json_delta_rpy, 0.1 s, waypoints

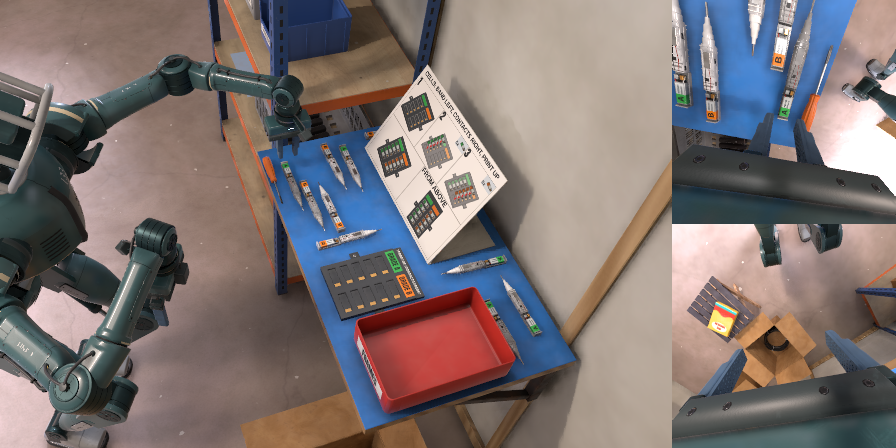R 395 -131 139, 0 0 -100, 0 100 0, 110. L 558 390 74, -1 0 -100, -89 -45 0, 29. Base. Camera 759 -855 1378, -3 62 -79, 99 12 6

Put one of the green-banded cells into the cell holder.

{"right": {"position": {"x": 0.1, "y": 0.1, "z": 0.1}}, "left": {"position": {"x": 0.0, "y": 0.0, "z": -4.0}, "rotation": {"roll": -0.1, "pitch": 0.0, "yaw": 0.6}, "grip": 0.29}}
